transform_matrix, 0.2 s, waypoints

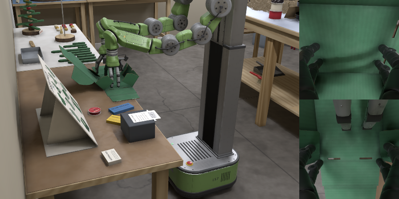R 584 -101 872, 1 26 -97, 100 -4 0, 126, tips 18 -72 145, 18 74 145, -18 66 147, -18 -66 146. L 605 24 857, 4 0 -100, 5 100 0, 114, tips 19 65 147, 18 -65 146, -18 -64 147, -18 64 146. Base. Camera 1092 1734 1574, -35 -84 -42, -92 38 1
right matrix: 0.037 0.999 0.010 0.584 0.966 -0.038 0.256 -0.101 0.256 0.001 -0.967 0.872; gripper: 0.126; thumb: 0.018 -0.072 0.145; index: 0.018 0.074 0.145; middle: -0.018 0.066 0.147; ring: -0.018 -0.066 0.146
left matrix: -0.998 0.045 0.041 0.605 0.045 0.999 -0.005 0.024 -0.041 -0.003 -0.999 0.857; gripper: 0.114; thumb: 0.019 0.065 0.147; index: 0.018 -0.065 0.146; middle: -0.018 -0.064 0.147; ring: -0.018 0.064 0.146
base: 0.000 0.000 0.000

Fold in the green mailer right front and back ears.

right matrix: 0.037 0.999 0.010 0.584 0.931 -0.038 0.363 -0.122 0.363 -0.004 -0.932 0.873; thumb: 0.018 -0.075 0.145; index: 0.018 0.076 0.145; middle: -0.018 0.069 0.147; ring: -0.018 -0.070 0.146
left matrix: -0.998 0.046 0.045 0.602 0.045 0.999 -0.027 0.024 -0.047 -0.025 -0.999 0.836; gripper: 0.099; thumb: 0.017 0.045 0.149; index: 0.018 -0.046 0.149; ring: -0.018 0.064 0.147
